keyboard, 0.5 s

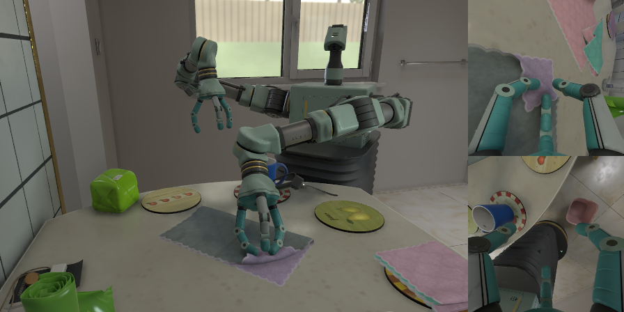R -61 223 1029, 14 97 -20, -29 24 93, 105, tips 0 -61 147, 53 30 146, -52 30 147. L 55 360 551, 7 67 -74, 5 -74 -67, 24, tips 0 21 146, 17 -10 146, -17 -10 146. Camera 393, 0 30 95, 100 1 0

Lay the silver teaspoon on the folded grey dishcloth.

L> r14 s2 z7 index -1 1 0
